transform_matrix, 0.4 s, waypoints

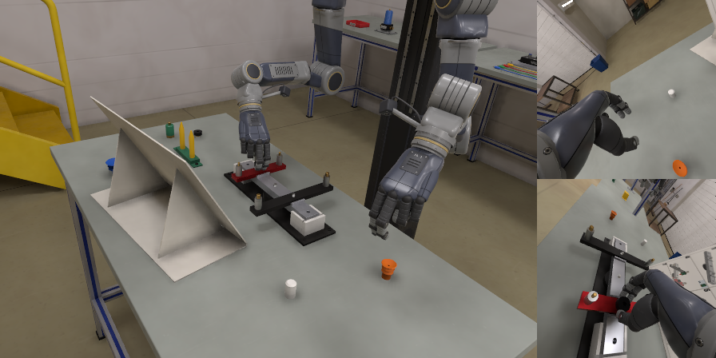R 383 -81 82, 0 1 -100, 34 94 1, 21, tips 15 27 124, 24 64 125, 6 62 125, -10 40 57, -21 40 52. L 421 397 195, 0 0 -100, -97 -24 0, 44, tips 15 -17 124, 23 -76 126, 6 -76 125, -10 -40 66, -21 -39 59. Base. Camera 962 792 635, -50 -71 -50, -83 55 5
right matrix: -0.941 0.339 0.000 0.383 0.339 0.941 0.013 -0.081 0.005 0.012 -1.000 0.082; gripper: 0.021; thumb: 0.015 0.027 0.124; index: 0.024 0.064 0.125; middle: 0.006 0.062 0.125; ring: -0.010 0.040 0.057; little: -0.021 0.040 0.052
left matrix: 0.241 -0.971 0.000 0.421 -0.971 -0.241 -0.002 0.397 0.002 0.000 -1.000 0.195; gripper: 0.044; thumb: 0.015 -0.017 0.124; index: 0.023 -0.076 0.126; middle: 0.006 -0.076 0.125; ring: -0.010 -0.040 0.066; little: -0.021 -0.039 0.059
base: 0.000 0.000 0.000

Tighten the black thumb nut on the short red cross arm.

right matrix: -0.537 0.844 -0.002 0.382 0.844 0.537 0.000 -0.081 0.001 -0.002 -1.000 0.082; gripper: 0.006; thumb: 0.017 0.046 0.118; index: 0.023 0.055 0.122; middle: 0.006 0.054 0.121; ring: -0.010 0.043 0.056; little: -0.021 0.041 0.051
left matrix: 0.241 -0.971 0.000 0.421 -0.971 -0.241 -0.002 0.398 0.002 0.000 -1.000 0.195; gripper: 0.045; thumb: 0.015 -0.018 0.124; index: 0.024 -0.077 0.126; middle: 0.006 -0.077 0.125; little: -0.021 -0.039 0.058
